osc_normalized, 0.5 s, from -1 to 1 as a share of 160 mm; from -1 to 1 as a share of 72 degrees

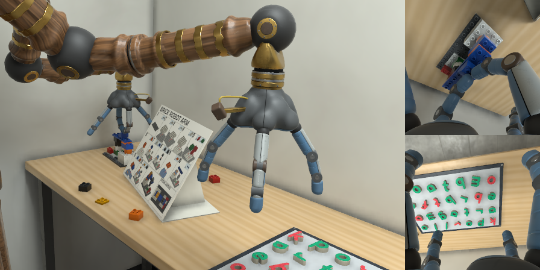R 630 26 269, 0 0 -100, 0 100 0, 195, tips 0 -110 179, 109 0 179, 0 109 179, -109 0 179. L 61 806 123, 0 0 -100, 64 -77 0, 3, tips 0 11 163, 132 0 168, 0 -11 163, -138 0 164. Base. Camera 635 -711 540, -16 96 -25, 98 17 5

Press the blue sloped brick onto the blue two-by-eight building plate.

[0.001, -0.003, 0.000, 0.000, 0.000, 0.000, -1.00, 0.000, 0.000, 0.000, 0.000, 0.000, 0.000, 0.000, 0.000, 0.000, 0.000, 0.000, 0.000, 0.003, -0.006, -0.075, 0.000, 0.000, 0.000, 1.00, 0.000, 0.000, 0.000, 0.000, 0.000, 0.000, 0.000, 0.000, 0.000, 0.000, 0.000, 0.000, 0.000, 0.000, 0.000]
